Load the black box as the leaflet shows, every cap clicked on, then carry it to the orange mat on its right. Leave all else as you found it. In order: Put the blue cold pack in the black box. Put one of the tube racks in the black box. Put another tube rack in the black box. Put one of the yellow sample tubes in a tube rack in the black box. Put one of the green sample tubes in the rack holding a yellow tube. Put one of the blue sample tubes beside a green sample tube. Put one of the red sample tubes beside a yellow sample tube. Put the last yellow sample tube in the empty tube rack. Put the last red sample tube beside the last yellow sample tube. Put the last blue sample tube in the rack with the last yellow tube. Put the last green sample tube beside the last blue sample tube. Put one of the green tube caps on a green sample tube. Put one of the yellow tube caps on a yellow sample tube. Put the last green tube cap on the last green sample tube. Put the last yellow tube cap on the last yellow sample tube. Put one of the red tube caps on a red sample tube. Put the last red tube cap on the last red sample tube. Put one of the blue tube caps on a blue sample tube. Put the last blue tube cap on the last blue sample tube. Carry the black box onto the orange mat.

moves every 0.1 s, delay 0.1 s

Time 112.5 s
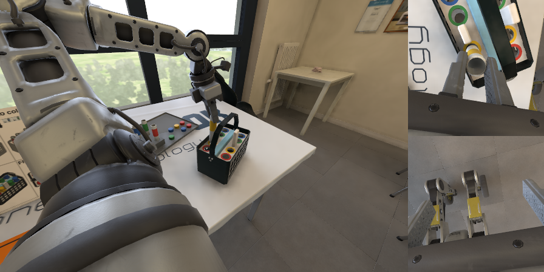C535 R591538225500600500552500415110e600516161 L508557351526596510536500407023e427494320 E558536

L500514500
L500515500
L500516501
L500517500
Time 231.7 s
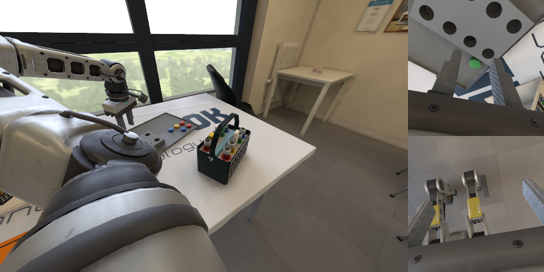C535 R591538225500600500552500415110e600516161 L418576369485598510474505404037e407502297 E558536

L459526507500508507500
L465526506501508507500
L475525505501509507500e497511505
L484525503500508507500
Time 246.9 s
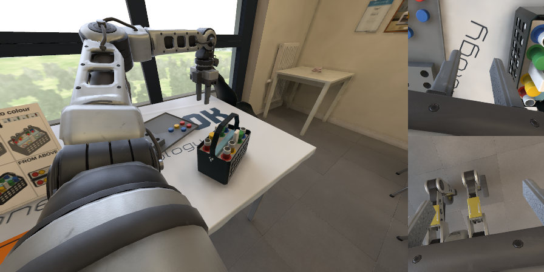C535 R591538225500600500552500415110e600516161 L497557390497600504568505427038e445506339 E558536

L472526524506494494500e476536498
L474525523506495494500e482521496
L473524523506495495500
L468524524505495495500
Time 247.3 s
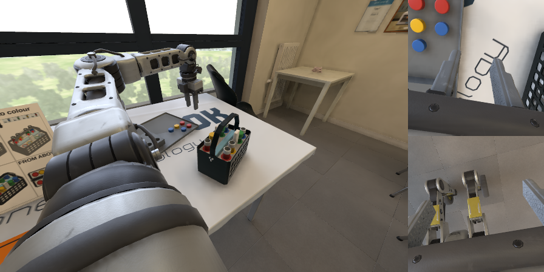C536 R591538225500600500552500415110e600516161 L485568401506599512575504434038e435519339 E558536

L465526526505495495500
L464528527505495495500
L466529526505495496500
L470530525504495496500
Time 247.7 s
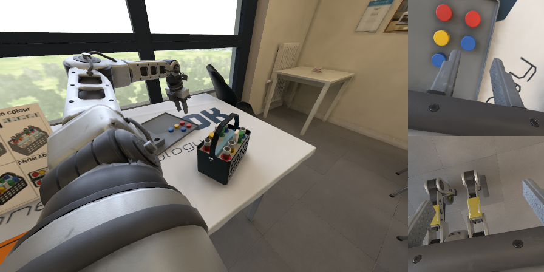C535 R591538225500600500552500415110e600516161 L471579412513597520580502440038e431519337 E558536

L477530520504495496500
L486529514505496495500
L493526508504497497500
L498525503
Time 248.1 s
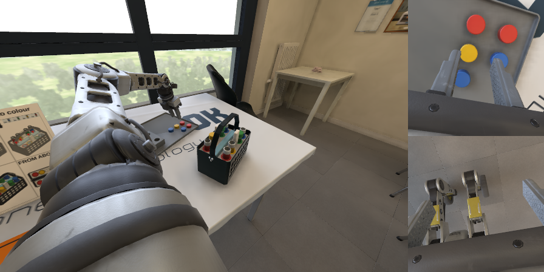C535 R591538225500600500552500415110e600516161 L461592420518595527584500446038e432524338 E558536

L500521500
L500514500
L500507500
L500503500
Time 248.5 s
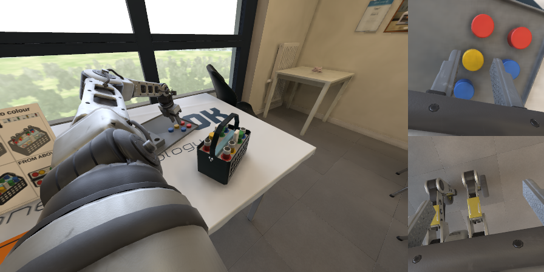C535 R591538225500600500552500415110e600516161 L460601421518594529585500447038e433527339 E558536

hold
hold
L499503500
L499506499
L499510500
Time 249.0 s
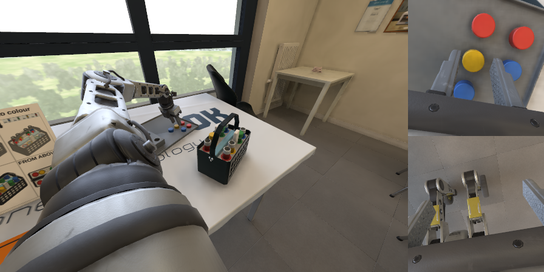C535 R591538225500600500552500415110e600516161 L460602421518594529585500447038e433528339 E558536

L498512500
L498511500
L499507500
hold
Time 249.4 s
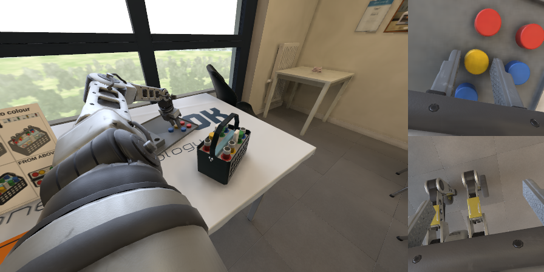C535 R591538225500600500552500415110e600516161 L459606421518594529585500447038e434530339 E558536

hold
L500500500
hold
L500500500500500500462
hold
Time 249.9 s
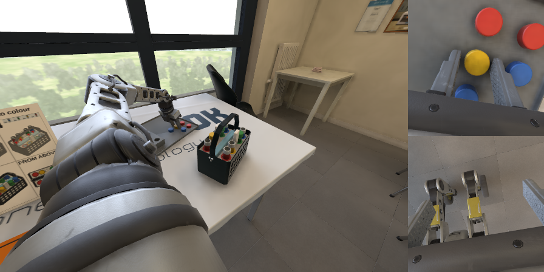C535 R591538225500600500552500415110e600516161 L459607421518594529585500447037e434530340 E558536

hold
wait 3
L500494500
L500487500
L500479500
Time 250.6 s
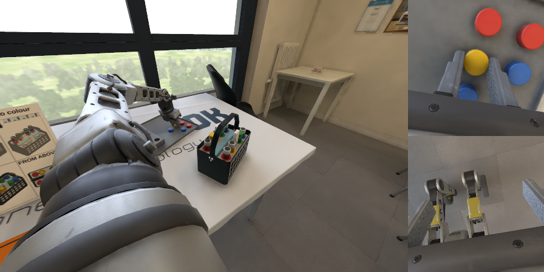C535 R591538225500600500552500415110e600516161 L459605421518594529585500447029e434530339 E558536

L501475499500499500500
L504471496500498500500
L509469491500496499500
L514468483500495500500
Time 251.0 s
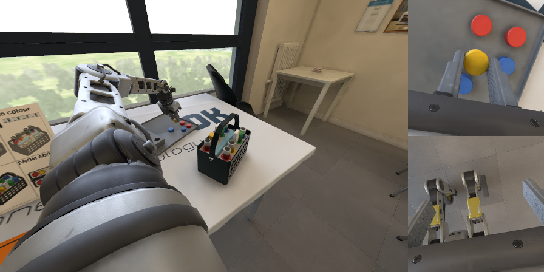C535 R591538225500600500552500415110e600516161 L461594420517594529586500449029e432524338 E558536

L520468475500495500500
L525469469499496500500
L527469466499496499500
L528470466499495499500
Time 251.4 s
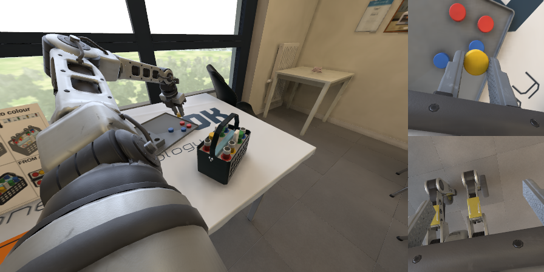C535 R591538225500600500552500415110e600516161 L470581409515594531589500455029e429510332 E558536

L526470466500495500500e498474484
L524473466500495500500
L521475466499495500500
L519476464499494500500
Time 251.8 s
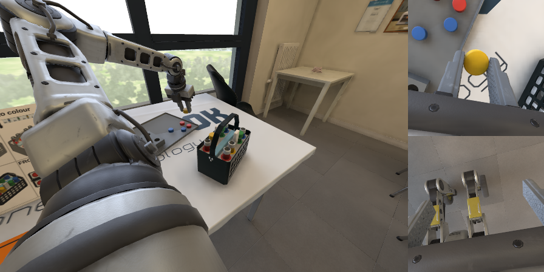C535 R591538225500600500552500415110e600516161 L480568394513594532592500462029e428498325 E558536

L518475462499494500500
L517476461500494499500
L516477460499494499500e498485480
L517480460499494500500e492499489
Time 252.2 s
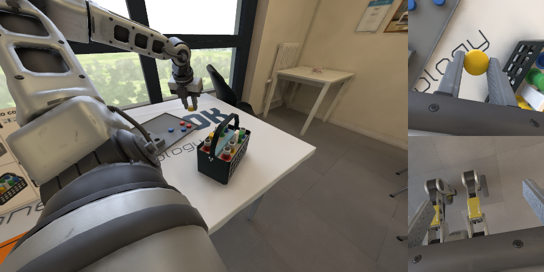C535 R591538225500600500552500415110e600516161 L487558378510594533596500470029e429488316 E558536

L519482461499494500500e492505497
L522486464500494500500e497507505
L525490466500494500500
L532495468499494500500
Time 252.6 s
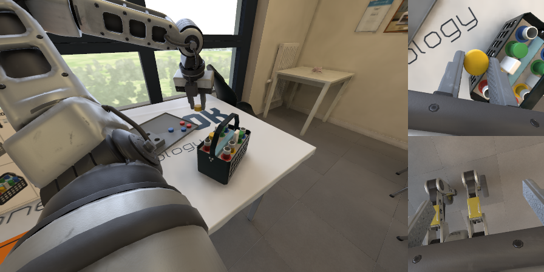C535 R591538225500600500552500415110e600516161 L496551362507594534598500479029e426488314 E558536

L538497468499495500500e527490516
L541499469499495499500e532491519
L541500471499494499500e537490517
L538500474500494499500e537493516
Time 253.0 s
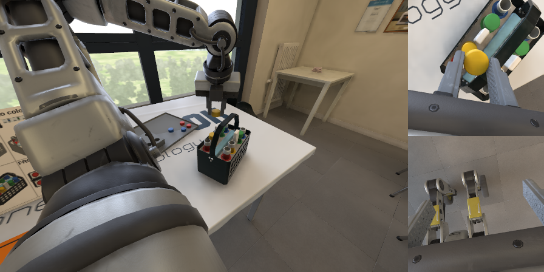C535 R591538225500600500552500415110e600516161 L511550348504594534599500488029e437484319 E558536

L532502478500495499500e533498516
L523518483499497499500e528505519
L516534489e524511520
L507537499
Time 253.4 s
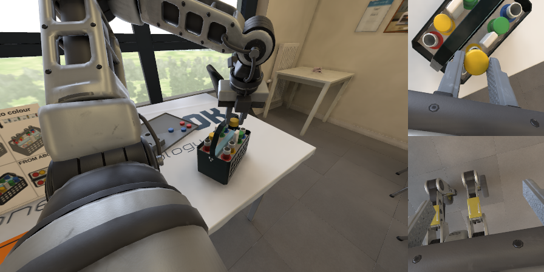C535 R591538225500600500552500415110e600516161 L523555339502594534600500494029e452482326 E558536

L500529507
L498522507
L499519504
L500513501
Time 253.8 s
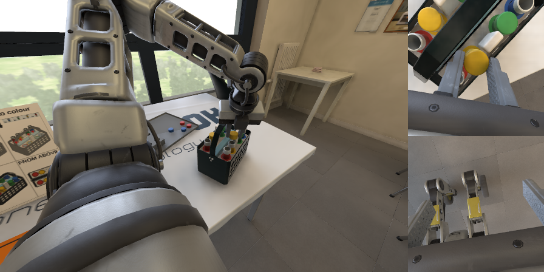C535 R591538225500600500552500415110e600516161 L524567341502594534600500494029e457486331 E558536

L499507500
hold
L500501500
hold
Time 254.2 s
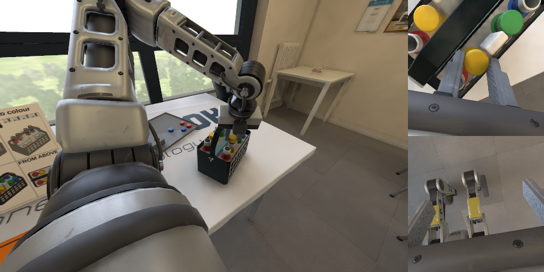C535 R591538225500600500552500415110e600516161 L524569341503594534600500494029e458486332 E558536

hold
L500501500
L500502499
L500503498
L500503498
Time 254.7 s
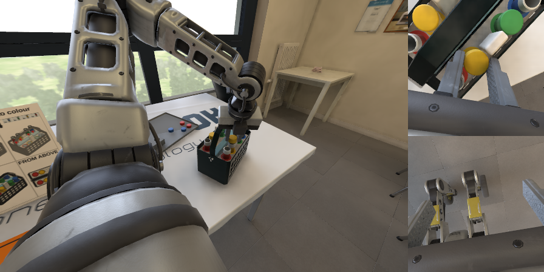C535 R591538225500600500552500415110e600516161 L524570341502594534600500494029e458486332 E558536

hold
L500501500
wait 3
L499501500
L499502500
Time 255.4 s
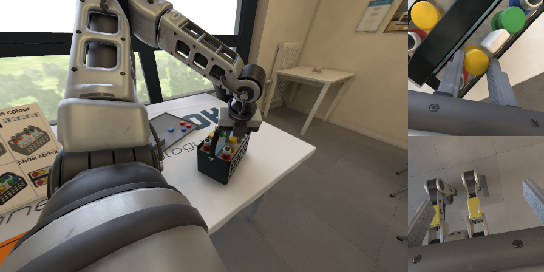C535 R591538225500600500552500415110e600516161 L524571340502594534600500494029e459487332 E558536

L500503500
L500504500
L500505500
L500504500
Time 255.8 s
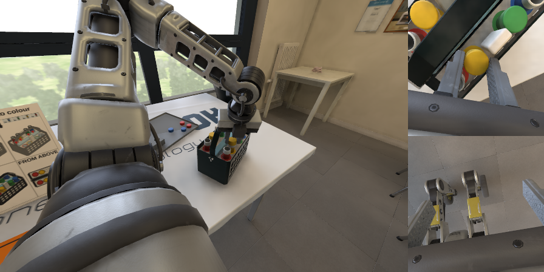C535 R591538225500600500552500415110e600516161 L524572340502594534600500494029e459487332 E558536

L500503499
hold
hold
hold
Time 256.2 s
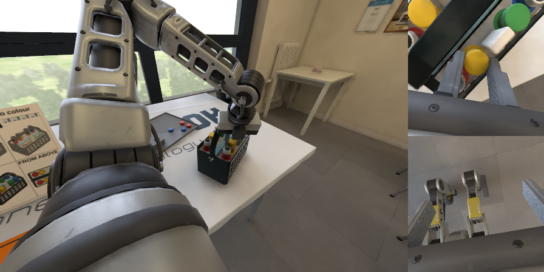C535 R591538225500600500552500415110e600516161 L524574340502594534600500494029e460487333 E558536

L500501501
L500502501
L500503500
L500504500
L500505500
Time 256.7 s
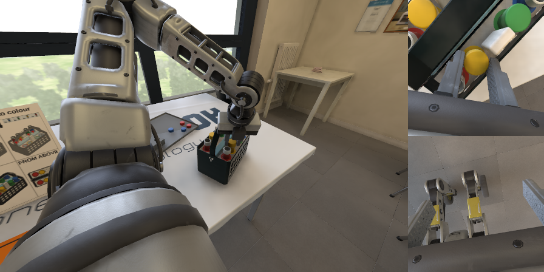C535 R591538225500600500552500415110e600516161 L524574340502594534600500494029e460487333 E558536

L500506501
hold
L499507500
hold
hold
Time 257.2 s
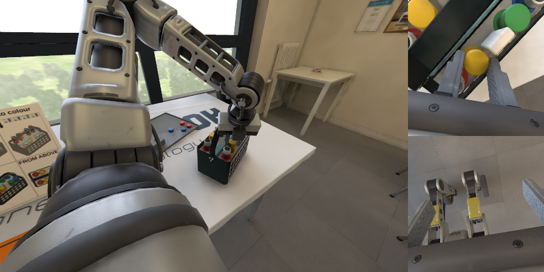C535 R591538225500600500552500415110e600516162 L524574341503594535600500493029e461487333 E558536

L499506500
L499504500
L499502501
L499499501
L499496500
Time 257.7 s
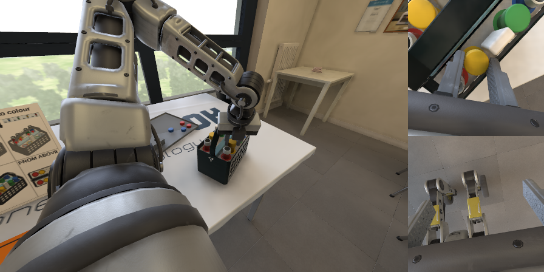C535 R591538225500600500552500415110e600516161 L524574341503594534600500493029e460487333 E558536

L500494500
L500495500
L500497501
hold
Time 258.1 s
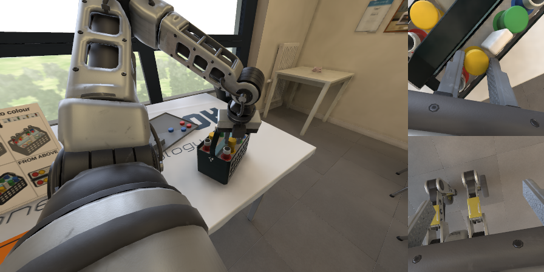C535 R591538225500600500552500415110e600516161 L524572341502594534600500494029e459487332 E558536

L500499500
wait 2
L501501500
L501503500
L500504500
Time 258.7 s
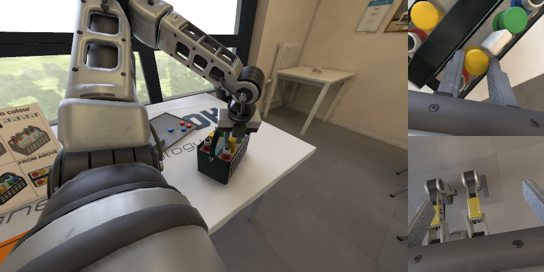C535 R591538225500600500552500415110e600516161 L524572341502594534600500494029e459487332 E558536

L500505500
L500504500
L500502500
hold
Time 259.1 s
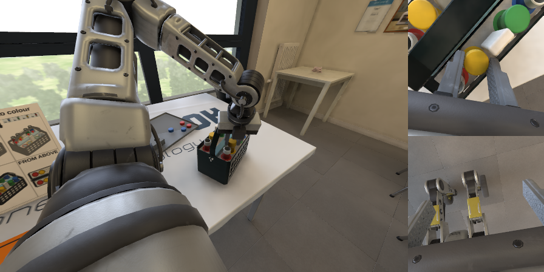C535 R591538225500600500552500415110e600516161 L524574341502594534600500494029e460487333 E558536

hold
L500500500500500500514
L500500500500500500505
hold
hold
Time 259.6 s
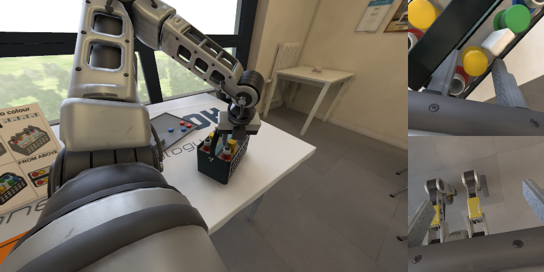C535 R591538225500600500552500415110e600516161 L524574341502594534600500494039e460487333 E558536

hold
hold
hold
L500498500
L500494500
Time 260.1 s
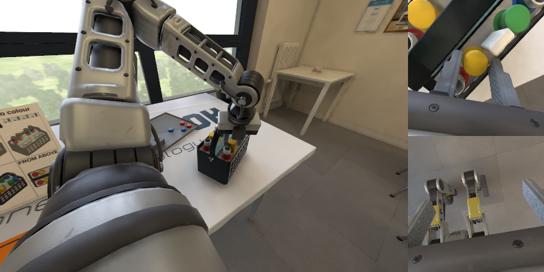C535 R591538225500600500552500415110e600516161 L524574341502594534600500494034e460487333 E558536

L500488498
L500483496
L501476494
L501469492
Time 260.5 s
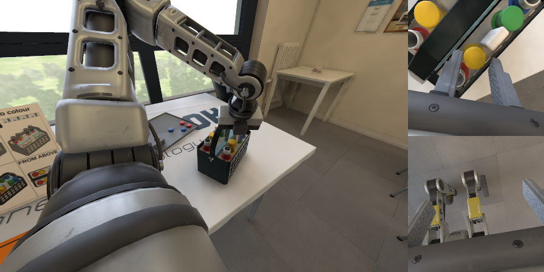C535 R591538225500600500552500415110e600516161 L524568340502594534600500494034e458486331 E558536

L500461494
L499458499500500500504
L497469504
L493485509
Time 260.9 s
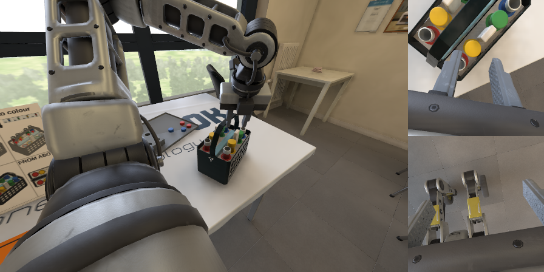C535 R591538225500600500552500415110e600516161 L524552338503594534600499494038e453483327 E558536

L486495521500499501500e483514507
L480496532
L475497541499499500500
L473498545
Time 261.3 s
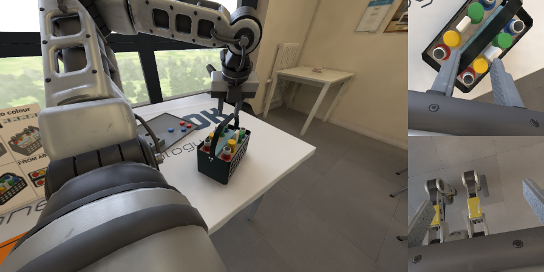C535 R591538225500600500552500415110e600516161 L517549348502594533600500494038e446488328 E558536

L473500544500499500500
L474502542
L476504539
L479506536500499501500
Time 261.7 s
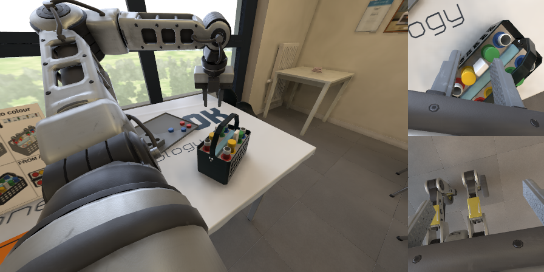C535 R591538225500600500552500415110e600516161 L506549367502595532600499495038e436499331 E558536

L479509534
L479513533
L480517532
L481519532500499500500
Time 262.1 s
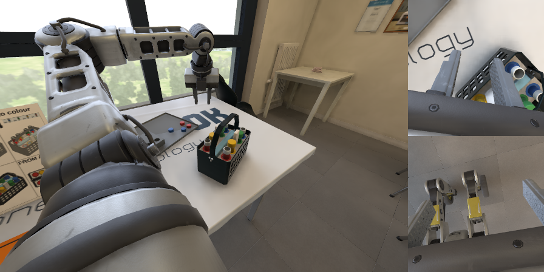C535 R591538225500600500552500415110e600516161 L497554381502595532600500496038e432506332 E558536

L481522532
L481523533500499500500
L481524532
L481525531500499500500
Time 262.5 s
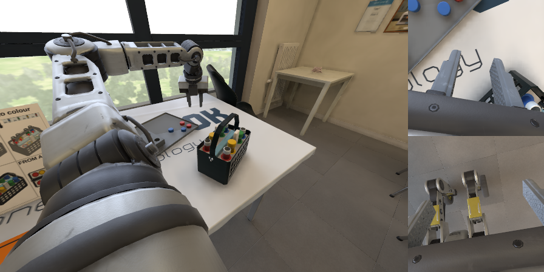C535 R591538225500600500552500415110e600516161 L489563395501595531600499497038e431511334 E558536

L481523531
L480522532
L479521533
L479522535
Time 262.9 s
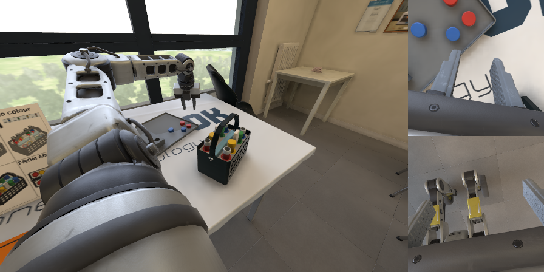C535 R591538225500600500552500415110e600516161 L481573409501595531600499498038e432517337 E558536

L478522538501499500500
L476525538e520563514
L477528533500498501500
L484528527
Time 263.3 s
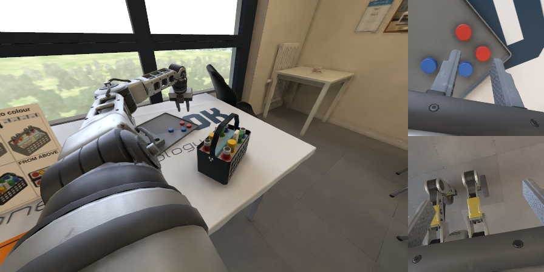C535 R591538225500600500552500415110e600516161 L471584424501595531600499499038e438536342 E558536

L491525519500500501500
L495523511
L497522505
L498522501501499500500
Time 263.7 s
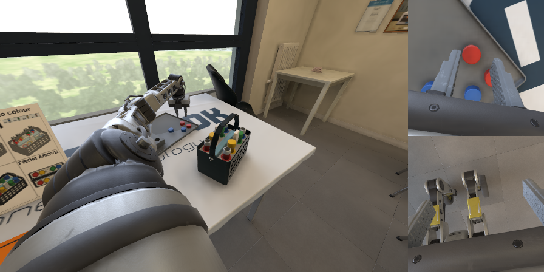C535 R591539225500600500552500415110e600516161 L467595431500595530600500499038e448547345 E558536

L500518500
L501511500
L500505500
hold
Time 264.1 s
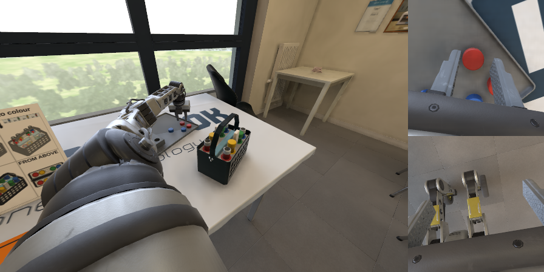C535 R591539225500600500552500415110e600516161 L467601431500595531600500500038e449550344 E558536

hold
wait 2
L500503500
L500507499
L500511499
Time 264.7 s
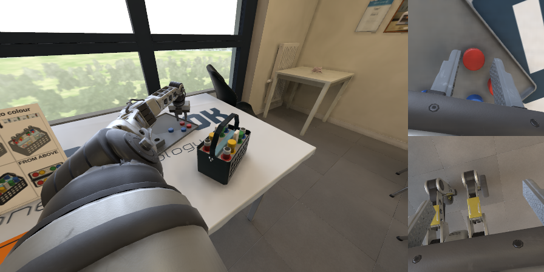C535 R591539225500600500552500415110e600516161 L467602431500595531600500500038e448550344 E558536

L499511500
L499511500
L500508500
L501504500
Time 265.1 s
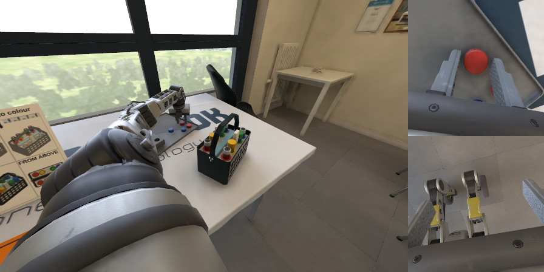C535 R591538225500600500552500415110e600516161 L466606431500595531600500500038e449552344 E558536

hold
hold
L500500500500500500462
hold
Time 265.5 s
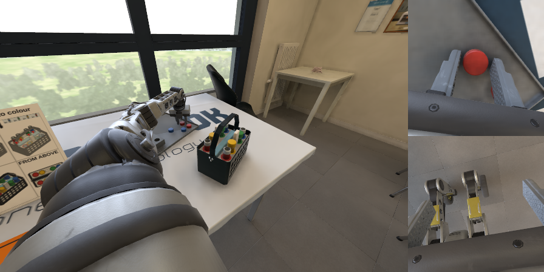C535 R591539225500600500552500415110e600516161 L467607431500595531600500500038e449552344 E558536

hold
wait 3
L500494500
L500487500
L500479501
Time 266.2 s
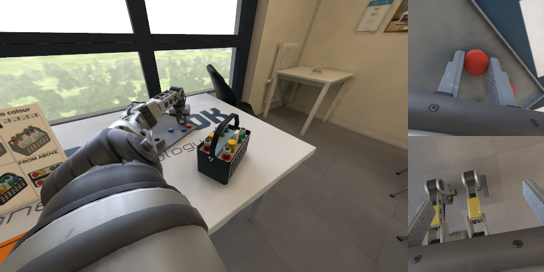C535 R591538225500600500552500415110e600516161 L467606431500595531600500500029e449552344 E558536

L500475500
L503472496
L507472490
L510471482500499500500
